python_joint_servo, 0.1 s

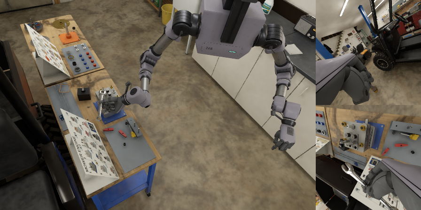R joints -14 28 105 -27 -90 -99, 323 -596 283, 21 -98 1, -13 -4 -99, 0, tips 15 38 124, 21 54 124, 5 52 125, -12 43 55, -28 40 51. L joints -24 41 123 23 -36 23, 435 359 270, 32 -14 -94, -94 9 -34, 0, tips 21 -44 80, 20 -47 125, 5 -44 74, -11 -40 66, -27 -37 60. Torso joints 671. Base. Camera 1048 -277 1256, -62 -1 -78, -12 99 9
right.servo_j([-0.239, 0.493, 1.827, -0.463, -1.572, -1.723])
right.gripper.move(0.000)
right.move_thumb(0.015, 0.038, 0.124)
right.move_index(0.021, 0.054, 0.124)
right.move_middle(0.005, 0.052, 0.125)
right.move_ring(-0.012, 0.043, 0.055)
right.move_little(-0.028, 0.040, 0.051)
left.servo_j([-0.427, 0.716, 2.150, 0.405, -0.624, 0.405])
left.gripper.move(0.000)
left.move_thumb(0.021, -0.044, 0.080)
left.move_index(0.020, -0.047, 0.125)
left.move_middle(0.005, -0.044, 0.074)
left.move_ring(-0.011, -0.040, 0.066)
left.move_little(-0.027, -0.037, 0.060)
torso.move(0.671)
base.move(0.000, 0.000, 0.000)

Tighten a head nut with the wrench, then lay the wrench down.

right.servo_j([-0.227, 0.447, 1.734, -0.506, -1.500, -1.694])
right.move_thumb(0.017, 0.055, 0.118)
right.move_index(0.020, 0.044, 0.120)
right.move_middle(0.005, 0.042, 0.119)
right.move_little(-0.028, 0.040, 0.050)
left.servo_j([-0.426, 0.715, 2.150, 0.406, -0.624, 0.404])
left.move_thumb(0.021, -0.045, 0.081)
left.move_index(0.021, -0.047, 0.125)
